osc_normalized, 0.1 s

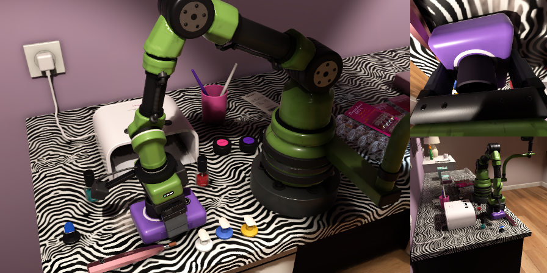R 273 -1 32, -14 -1 -99, 7 -100 0, 85. Camera 422 545 588, -31 -76 -57, -93 38 0

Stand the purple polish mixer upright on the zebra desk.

[-0.002, -0.003, 0.021, 0.000, 0.000, 0.000, -0.59]
